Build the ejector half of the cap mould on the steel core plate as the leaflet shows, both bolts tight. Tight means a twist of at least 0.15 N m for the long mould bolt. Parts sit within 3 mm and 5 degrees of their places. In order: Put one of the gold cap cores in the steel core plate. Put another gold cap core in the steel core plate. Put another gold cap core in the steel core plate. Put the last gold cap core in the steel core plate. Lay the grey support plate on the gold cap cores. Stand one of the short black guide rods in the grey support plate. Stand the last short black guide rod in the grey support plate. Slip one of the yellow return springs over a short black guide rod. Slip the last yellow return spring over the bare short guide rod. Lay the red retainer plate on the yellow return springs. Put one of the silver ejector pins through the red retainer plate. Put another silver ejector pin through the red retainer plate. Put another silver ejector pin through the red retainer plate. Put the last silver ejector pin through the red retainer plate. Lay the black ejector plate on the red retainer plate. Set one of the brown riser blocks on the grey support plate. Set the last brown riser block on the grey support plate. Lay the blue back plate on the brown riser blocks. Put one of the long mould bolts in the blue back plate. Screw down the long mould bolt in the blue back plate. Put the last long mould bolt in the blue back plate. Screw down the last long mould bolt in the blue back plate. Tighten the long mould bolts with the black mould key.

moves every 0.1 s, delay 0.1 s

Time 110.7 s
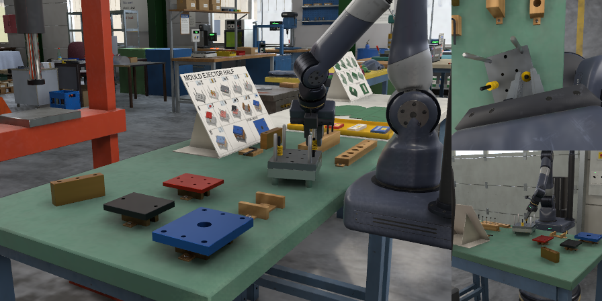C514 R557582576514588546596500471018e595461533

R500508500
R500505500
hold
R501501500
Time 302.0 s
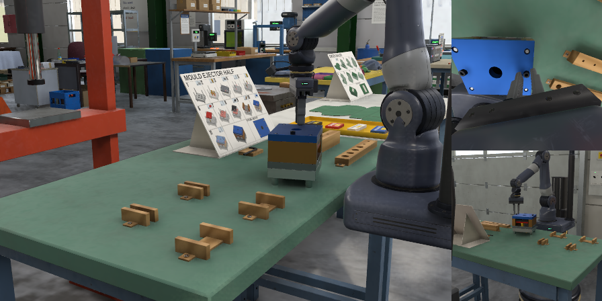C514 R551570594500600500488500599019e596462542

R500500500500447500500
R500500500500448500500
R500500500500447500500
R501500500500451500500
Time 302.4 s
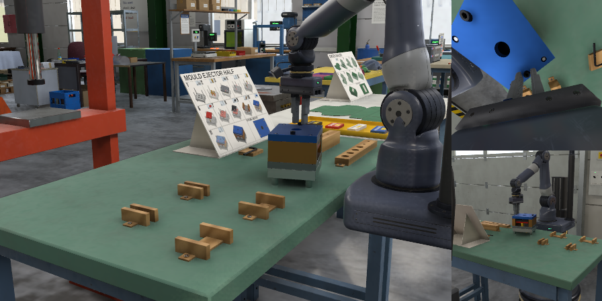C514 R551570594500600500420500560019e595462542

R501500500500469500500
hold
hold
R500499500500500501481
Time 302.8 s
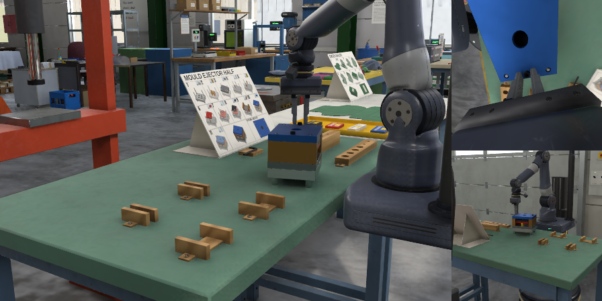C514 R551570594501600500401501517019e595462542

hold
R501500500500500500500
hold
hold
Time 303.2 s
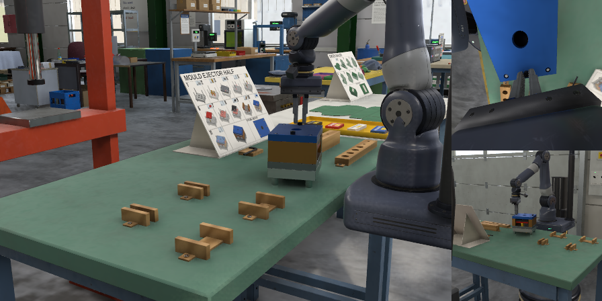C514 R551570594500600500401500517011e596462542

hold
R501500500500522500500
R501500500500544500500
R500500500500552500500
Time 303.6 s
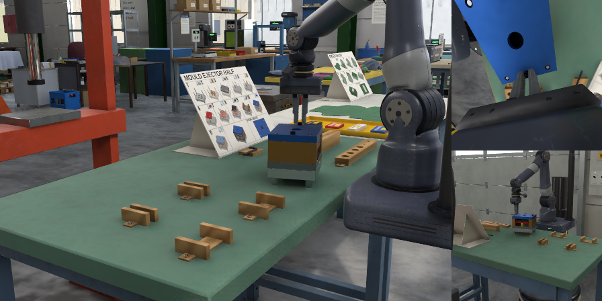C514 R551570594500600500408500538010e596462542

R500500500500553500500
R500500500500553500500
R500500500499553500500
R500500500499552500500
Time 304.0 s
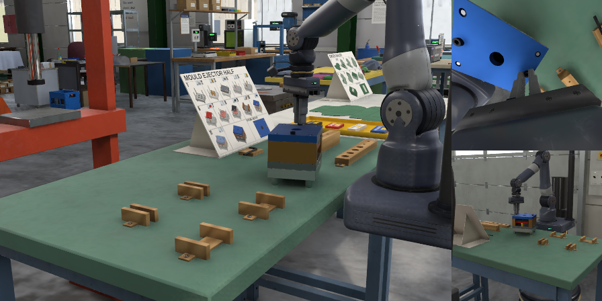C514 R551570594500600500462500593010e596462541

R500500500500553500500
R500500500500552500500
R500500501500552500500
R500500501500553500500
